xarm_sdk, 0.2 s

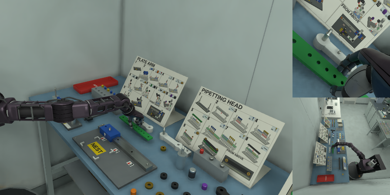R 607 -467 43, 0 0 -100, 100 -8 0, 28, tips 13 23 104, 20 63 105, 6 64 105, -8 36 47, -18 35 43. Base. Camera -198 -1293 800, 65 61 -45, 71 -70 7
arm.set_servo_cartesian([606.9, -467.2, 43.1, -179.9, 0.3, 85.4])
arm.set_gripper_position(293)
arm.move_thumb(13.1, 23.2, 104.3)
arm.move_index(19.6, 63.5, 105.2)
arm.move_middle(5.6, 63.7, 105.0)
arm.move_ring(-8.5, 35.7, 47.5)
arm.move_little(-18.5, 35.4, 43.0)
base.move(0.0, 0.0, 0.0)

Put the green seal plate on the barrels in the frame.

arm.set_servo_cartesian([607.1, -467.1, 43.4, -179.9, 0.3, 85.5])
arm.set_gripper_position(139)
arm.move_thumb(14.1, 34.3, 101.1)
arm.move_index(19.4, 58.2, 104.6)
arm.move_middle(5.4, 59.6, 104.0)
arm.move_ring(-8.6, 35.9, 47.3)
arm.move_little(-18.2, 35.5, 42.8)
